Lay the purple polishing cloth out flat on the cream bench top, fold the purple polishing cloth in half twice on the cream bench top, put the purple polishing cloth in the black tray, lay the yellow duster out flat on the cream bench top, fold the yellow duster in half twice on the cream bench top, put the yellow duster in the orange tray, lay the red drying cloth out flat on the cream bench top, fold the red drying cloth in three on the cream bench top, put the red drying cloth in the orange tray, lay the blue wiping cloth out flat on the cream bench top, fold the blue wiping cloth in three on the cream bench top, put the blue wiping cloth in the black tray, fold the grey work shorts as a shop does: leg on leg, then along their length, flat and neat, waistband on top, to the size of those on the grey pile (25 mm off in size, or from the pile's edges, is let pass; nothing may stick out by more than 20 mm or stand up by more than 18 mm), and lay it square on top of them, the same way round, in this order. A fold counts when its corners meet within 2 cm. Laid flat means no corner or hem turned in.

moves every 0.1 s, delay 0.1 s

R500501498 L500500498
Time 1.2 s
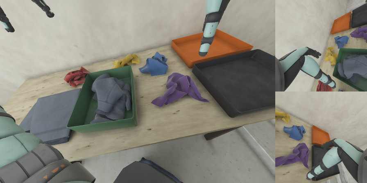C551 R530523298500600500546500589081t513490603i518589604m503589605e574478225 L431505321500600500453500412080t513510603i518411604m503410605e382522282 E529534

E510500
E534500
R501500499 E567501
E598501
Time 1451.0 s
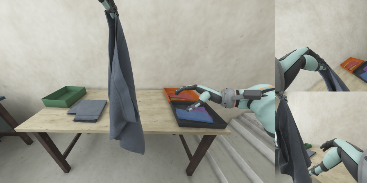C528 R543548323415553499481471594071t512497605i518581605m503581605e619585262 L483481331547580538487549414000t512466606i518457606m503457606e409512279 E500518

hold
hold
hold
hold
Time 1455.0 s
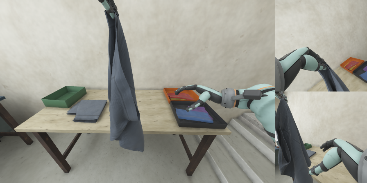C528 R543548323415553499481471594071t512497605i518581605m503581605e619585262 L483481331547580538487549414000t512466606i518457606m503457606e409512279 E500518

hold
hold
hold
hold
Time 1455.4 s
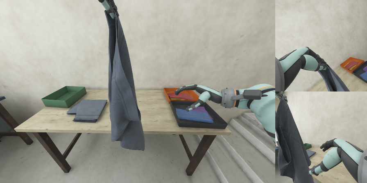C528 R543548323415553499481471594071t512497605i518581605m503581605e619585262 L483481331547580538487549414000t512466606i518457606m503457606e409512279 E500518

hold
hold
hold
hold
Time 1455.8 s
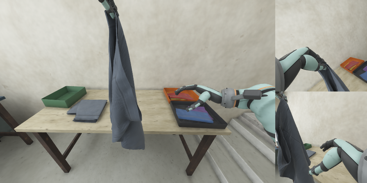C528 R543548323415553499481471594071t512497605i518581605m503581605e619585262 L483481331547580538487549414000t512466606i518457606m503457606e409512279 E500518

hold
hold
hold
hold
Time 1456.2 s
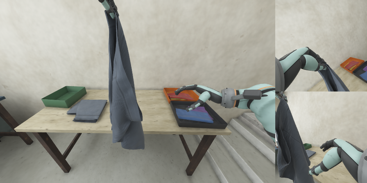C528 R543548323415553499481471594071t512497605i518581605m503581605e619585262 L483481331547580538487549414000t512466606i518457606m503457606e409512279 E500518

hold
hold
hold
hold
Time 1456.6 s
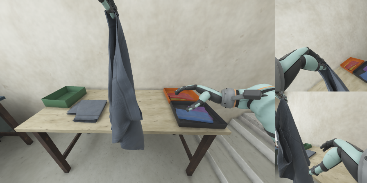C528 R543548323415553499481471594071t512497605i518581605m503581605e619585262 L483481331547580538487549414000t512466606i518457606m503457606e409512279 E500518

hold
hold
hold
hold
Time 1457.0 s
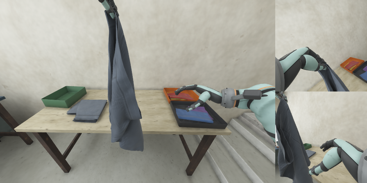C528 R543548323415553499481471594071t512497605i518581605m503581605e619585262 L483481331547580538487549414000t512466606i518457606m503457606e409512279 E500518

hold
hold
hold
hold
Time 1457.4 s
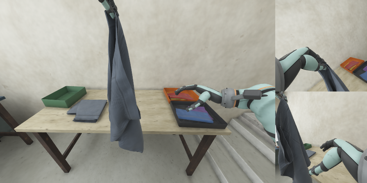C528 R543548323415553499481471594071t512497605i518581605m503581605e619585262 L483481331547580538487549414000t512466606i518457606m503457606e409512279 E500518

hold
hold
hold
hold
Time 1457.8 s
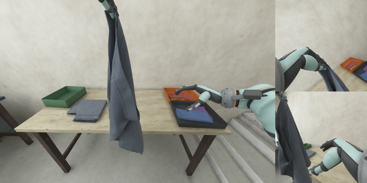C528 R543548323415553499481471594071t512497605i518581605m503581605e619585262 L483481331547580538487549414000t512466606i518457606m503457606e409512279 E500518

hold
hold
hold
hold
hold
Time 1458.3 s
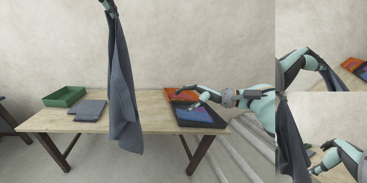C528 R543548323415553499481471594071t512497605i518581605m503581605e619585262 L483481331547580538487549414000t512466606i518457606m503457606e409512279 E500518

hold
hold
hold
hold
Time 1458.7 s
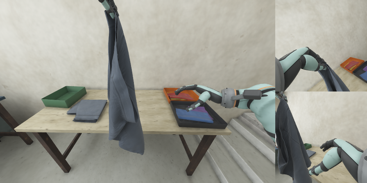C528 R543548323415553499481471594071t512497605i518581605m503581605e619585262 L483481331547580538487549414000t512466606i518457606m503457606e409512279 E500518

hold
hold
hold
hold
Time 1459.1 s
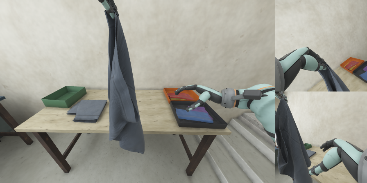C528 R543548323415553499481471594071t512497605i518581605m503581605e619585262 L483481331547580538487549414000t512466606i518457606m503457606e409512279 E500518

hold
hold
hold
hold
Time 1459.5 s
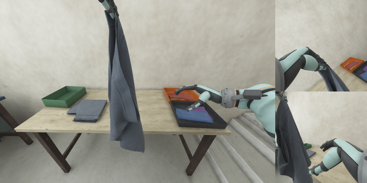C528 R543548323415553499481471594071t512497605i518581605m503581605e619585262 L483481331547580538487549414000t512466606i518457606m503457606e409512279 E500518

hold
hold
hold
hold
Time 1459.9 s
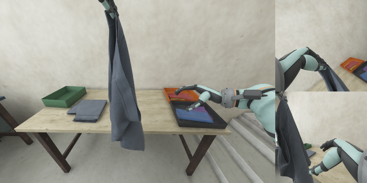C528 R543548323415553499481471594071t512497605i518581605m503581605e619585262 L483481331547580538487549414000t512466606i518457606m503457606e409512279 E500518

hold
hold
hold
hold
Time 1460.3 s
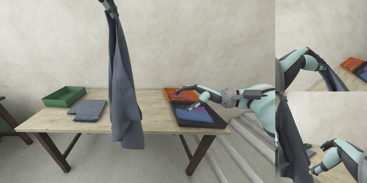C528 R543548323415553499481471594071t512497605i518581605m503581605e619585262 L483481331547580538487549414000t512466606i518457606m503457606e409512279 E500518

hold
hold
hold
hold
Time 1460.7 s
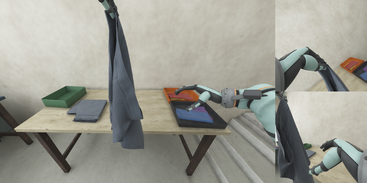C528 R543548323415553499481471594071t512497605i518581605m503581605e619585262 L483481331547580538487549414000t512466606i518457606m503457606e409512279 E500518

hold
R494502497498502500500i500498500m500499500
R487503495495504501500t500504500i500496500m500496500e501496503
R480503492493506501500
R475504490490508501500t500504500
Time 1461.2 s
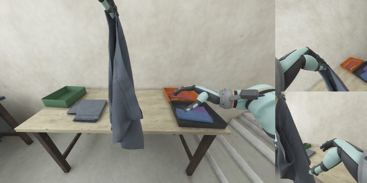C528 R540548322415552500484474595068t513498605i518579605m503579605e619584262 L483481331547580538487549414000t512466606i518457606m503457606e409512279 E500518

R473504489489509502500t500503500i499496500m500498500e500484510
R473504489490509502500t500501500i500499500m500499500
R473504489490509502500
R474503488489509502500
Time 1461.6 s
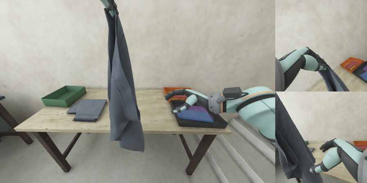C528 R529549318414550503497490599061t513503605i518575605m503576605e619576266 L483480330547580538487549414000t512466606i518457606m503457606e410512279 E500518

R474503488489509502500i500501500
R474503489490508502500e484482523
R477504492492507501500
R481505494494505501500
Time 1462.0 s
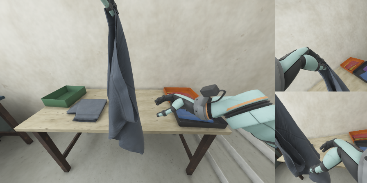C528 R517550313413549507511506599061t513502605i518576605m503576605e615567274 L483480330547580538487549414000t512466606i518457606m503457606e410512279 E500518

R484506497496502501500
R487507499
R490506499
R493504499
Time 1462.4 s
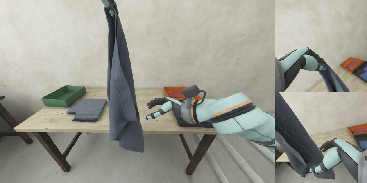C528 R510553312413548508515512598061t513502605i518576605m503576605e609565280 L483480330547580538487549414000t512466606i518457606m503457606e410512279 E500518

hold
hold
R500500499
hold
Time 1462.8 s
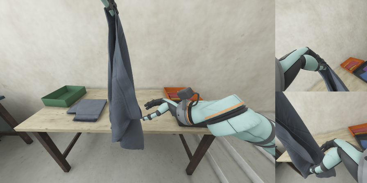C528 R508554312413548508515512598061t513502605i518576605m503576605e607566282 L483480330547580538487549414000t512466606i518457606m503457606e410512279 E500518

hold
hold
hold
hold
hold
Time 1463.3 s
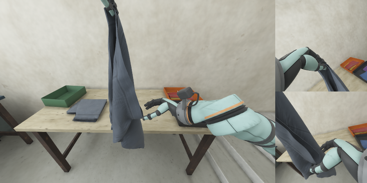C528 R508553312413548508515512598061t513502605i518576605m503576605e607566282 L483480330547580538487549414000t512466606i518457606m503457606e410512279 E500518

hold
hold
hold
hold
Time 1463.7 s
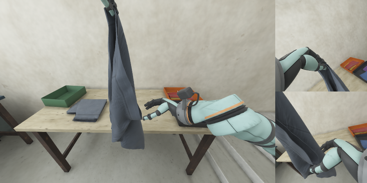C528 R508553312413548508515512598061t513502605i518576605m503576605e607566282 L483480330547580538487549414000t512466606i518457606m503457606e410512279 E500518

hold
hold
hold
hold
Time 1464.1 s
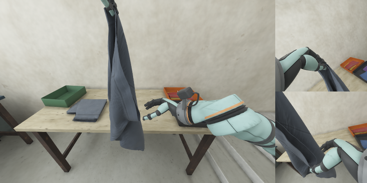C528 R508553312413548508515512598061t513502605i518576605m503576605e607566282 L483480330547580538487549414000t512466606i518457606m503457606e410512279 E500518

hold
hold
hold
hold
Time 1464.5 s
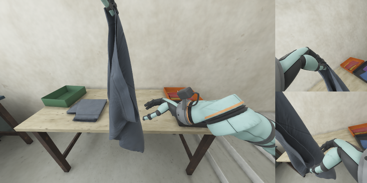C528 R508553312413548508515512598061t513502605i518576605m503576605e607566282 L483480330547580538487549414000t512466606i518457606m503457606e410512279 E500518

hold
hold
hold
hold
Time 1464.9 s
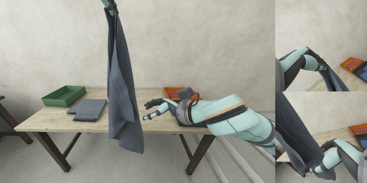C528 R508553312413548508515512598061t513502605i518576605m503576605e607566282 L483480330547580538487549414000t512466606i518457606m503457606e410512279 E500518

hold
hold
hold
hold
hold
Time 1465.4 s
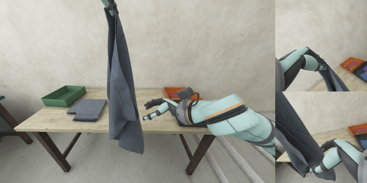C528 R508553312413548508515512598061t513502605i518576605m503576605e607566282 L483480330547580538487549414000t512466606i518457606m503457606e410512279 E500518

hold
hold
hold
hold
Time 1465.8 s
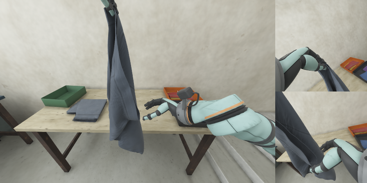C528 R508553312413548508515512598061t513502605i518576605m503576605e607566282 L483480330547580538487549414000t512466606i518457606m503457606e410512279 E500518

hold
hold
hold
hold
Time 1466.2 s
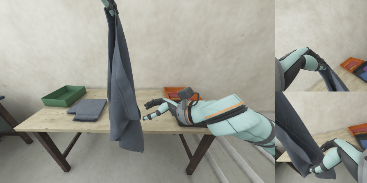C528 R508553312413548508515512598061t513502605i518576605m503576605e607566282 L483480330547580538487549414000t512466606i518457606m503457606e410512279 E500518

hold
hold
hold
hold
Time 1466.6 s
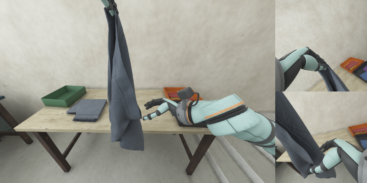C528 R508553312413548508515512598061t513502605i518576605m503576605e607566282 L483480330547580538487549414000t512466606i518457606m503457606e410512279 E500518

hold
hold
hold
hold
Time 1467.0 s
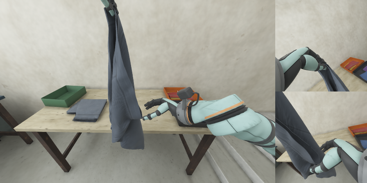C528 R508553312413548508515512598061t513502605i518576605m503576605e607566282 L483480330547580538487549414000t512466606i518457606m503457606e410512279 E500518

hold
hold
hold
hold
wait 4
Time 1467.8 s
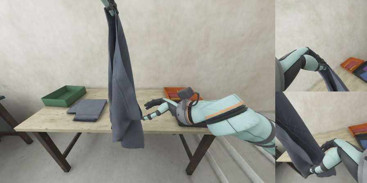C528 R508553312413548508515512598061t513502605i518576605m503576605e607566282 L483480330547580538487549414000t512466606i518457606m503457606e410512279 E500518

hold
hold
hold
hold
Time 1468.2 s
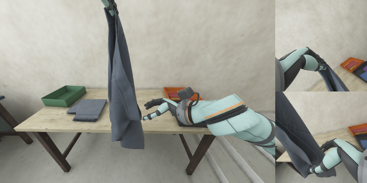C528 R508553312413548508515512598061t513502605i518576605m503576605e607566282 L483480330547580538487549414000t512466606i518457606m503457606e410512279 E500518

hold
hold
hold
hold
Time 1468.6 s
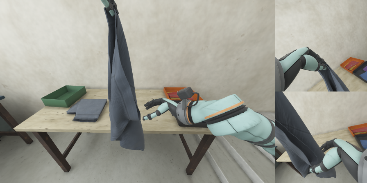C528 R508553312413548508515512598061t513502605i518576605m503576605e607566282 L483480330547580538487549414000t512466606i518457606m503457606e410512279 E500518

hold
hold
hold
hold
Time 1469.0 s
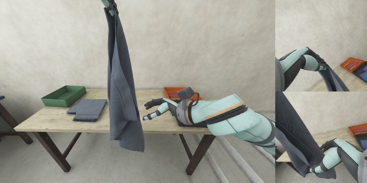C528 R508553312413548508515512598061t513502605i518576605m503576605e607566282 L483480330547580538487549414000t512466606i518457606m503457606e410512279 E500518

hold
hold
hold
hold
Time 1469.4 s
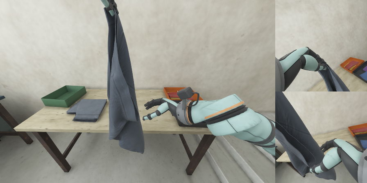C528 R508553312413548508515512598061t513502605i518576605m503576605e607566282 L483480330547580538487549414000t512466606i518457606m503457606e410512279 E500518

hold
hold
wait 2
R497502499t500502500i500497500m500498500
R493504499m500499500
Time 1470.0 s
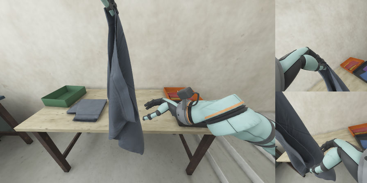C528 R508553312413548508515512598061t513502605i518576605m503576605e607566282 L483480330547580538487549414000t512466606i518457606m503457606e410512279 E500518

R490506499t500508500i500494500m500497500
R488508500t500499500i500499500m500499500
R487508500t500506500i500496500m500497500
R487507499t500498499i500502500m500500501
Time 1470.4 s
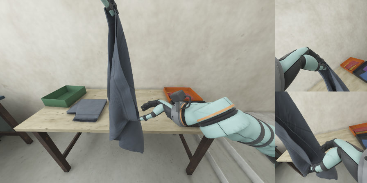C528 R504556313413548508515512598053t513507605i518572605m503574605e604567284 L483480330547580538487549414000t512467606i518457606m503457606e410512279 E500518

R487508499m500501500
R488508499t500497500m500501500
R490507499
R493505499
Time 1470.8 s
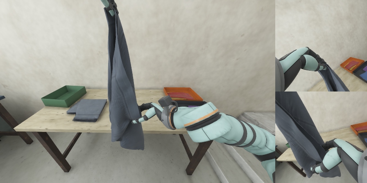C528 R498559313413548508515512598056t513505604i518573605m503574605e599570288 L483480330547580538487549414000t512467606i518457606m503457606e410512279 E500518

hold
R499501499
hold
hold
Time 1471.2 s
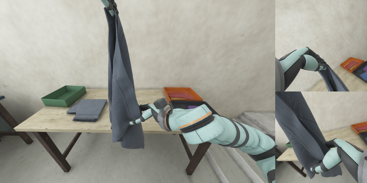C528 R496560313413548508515512598056t513505605i518573605m503574605e597570288 L483480330547580538487549414000t512467606i518457606m503457606e410512279 E500518

hold
hold
hold
hold
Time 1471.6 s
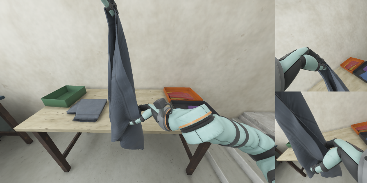C528 R496560313413548508515512598056t513505605i518573605m503574605e597570288 L483480330547580538487549414000t512467606i518457606m503457606e410512279 E500518

hold
hold
hold
hold
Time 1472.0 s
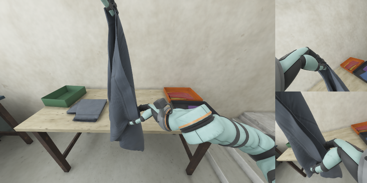C528 R496560313413548508515512598056t513505605i518573605m503574605e597570288 L483480330547580538487549414000t512467606i518457606m503457606e410512279 E500518

hold
hold
hold
hold
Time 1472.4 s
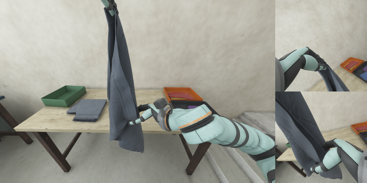C528 R496560313413548508515512598056t513505605i518573605m503574605e597570288 L483480330547580538487549414000t512467606i518457606m503457606e410512279 E500518

hold
hold
hold
hold
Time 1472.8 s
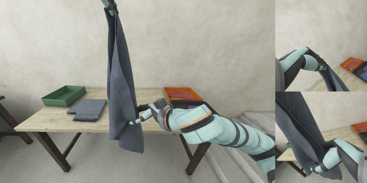C528 R496560313413548508515512598056t513505605i518573605m503574605e597570288 L483480330547580538487549414000t512467606i518457606m503457606e410512279 E500518

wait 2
R501496499
R503493499
R504492499
R503493500
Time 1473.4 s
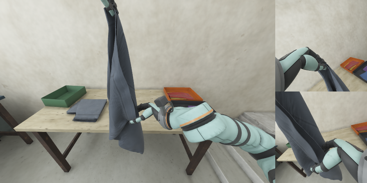C528 R497559313413548508515512598056t513505605i518573605m503574605e597569288 L483480330547580538487549414000t512467606i518457606m503457606e410512279 E500518

R502496500
hold
hold
hold
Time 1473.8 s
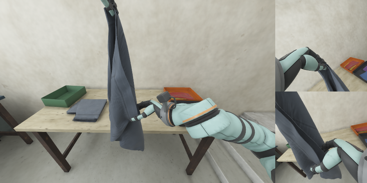C528 R498556314413548508515512598056t513505605i518573605m503574605e598567288 L483480330547580538487549414000t512467606i518457606m503457606e410512279 E500518

Rt500504500i500495500m500496500
Ri500494500m500495500
Rt500504500i500494500m500495500
Rt500504500i500495500m500495500
